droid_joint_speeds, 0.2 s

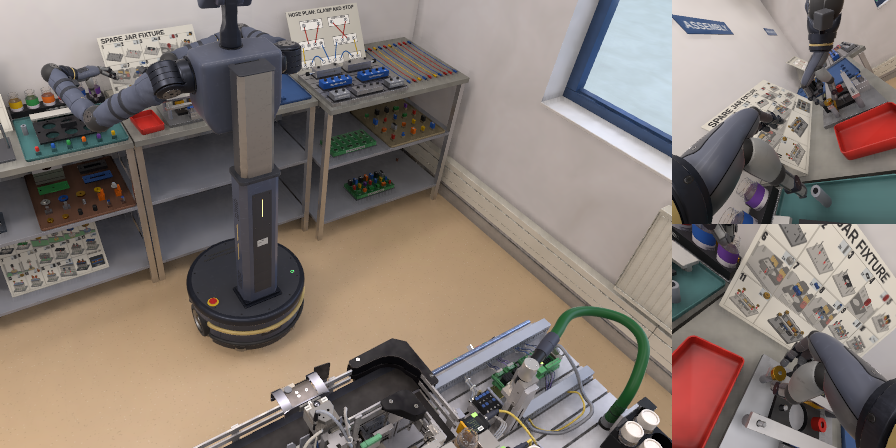R joints 84 -1 -102 87 -134 81 -81, 527 115 88, 1 0 -100, 100 -4 1, 15, tips 16 26 125, 15 67 125, 7 45 69, -10 41 62, -21 40 57. L joints 38 39 -6 63 102 -91 -76, 581 328 143, 15 -48 -86, -25 83 -50, 96, tips 15 12 123, 21 -106 124, 4 -106 125, -13 -107 122, -28 -104 102. Torso joints 732. Base. Camera -1597 701 1247, 61 -45 -65, -53 -84 8

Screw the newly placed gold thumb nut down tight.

[0.00, 0.00, 0.00, 0.01, 0.00, 0.00, 0.00, 0.83, -0.049, 0.009, 0.000, 0.043, -0.010, 0.000, 0.000, 0.000, 0.000, 0.000, 0.000, 0.000, 0.000, 0.000, 0.000, 0.00, 0.00, 0.00, 0.01, 0.00, 0.00, 0.01, 0.00, 0.000, 0.000, 0.000, 0.000, 0.000, 0.000, 0.000, 0.000, 0.000, 0.000, 0.000, 0.000, 0.000, 0.000, 0.000, 0.000, 0.000, 0.000, 0.00]
